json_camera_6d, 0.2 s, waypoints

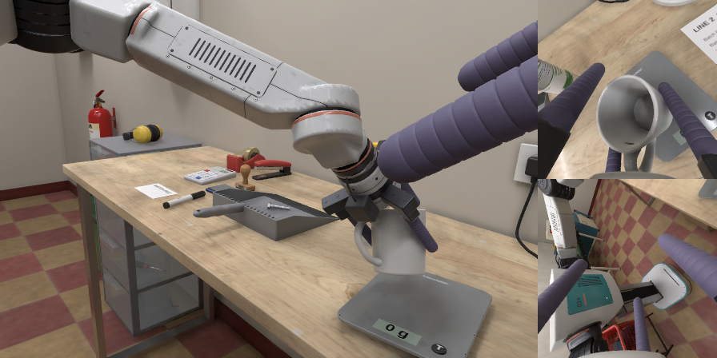R 61 -60 167, -60 38 70, 77 5 63, 116. L 215 78 622, 59 62 52, 39 34 -85, 90. Camera 358, 3 -96 -28
{"right": {"position": [0.061, -0.060, 0.167], "rotation": [-0.199, -0.925, 0.324, 0.774, 0.054, 0.631], "gripper": 0.116}, "left": {"position": [0.215, 0.078, 0.622], "rotation": [0.705, -0.708, 0.041, 0.393, 0.342, -0.854], "gripper": 0.090}}

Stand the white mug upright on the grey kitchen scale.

{"right": {"position": [0.061, -0.060, 0.167], "rotation": [-0.200, -0.925, 0.324, 0.774, 0.053, 0.631], "gripper": 0.116}, "left": {"position": [0.230, 0.085, 0.606], "rotation": [0.718, -0.687, -0.116, 0.317, 0.471, -0.823], "gripper": 0.068}}
